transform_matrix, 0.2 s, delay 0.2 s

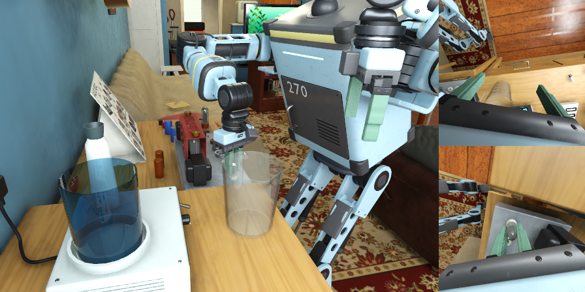R 380 28 93, 0 0 -100, 97 26 0, 20. L 326 364 332, 0 0 -100, 57 82 0, 110. Base. Camera 757 692 496, -41 -82 -40, -90 44 1
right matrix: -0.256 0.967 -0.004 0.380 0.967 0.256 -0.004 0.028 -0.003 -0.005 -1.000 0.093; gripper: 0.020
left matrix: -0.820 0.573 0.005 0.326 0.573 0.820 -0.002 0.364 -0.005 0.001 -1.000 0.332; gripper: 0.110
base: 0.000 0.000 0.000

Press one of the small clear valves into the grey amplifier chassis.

right matrix: -0.256 0.967 -0.004 0.380 0.967 0.256 -0.002 0.029 -0.001 -0.004 -1.000 0.093; gripper: 0.031
left matrix: -0.820 0.573 0.005 0.327 0.573 0.820 -0.002 0.364 -0.005 0.001 -1.000 0.332
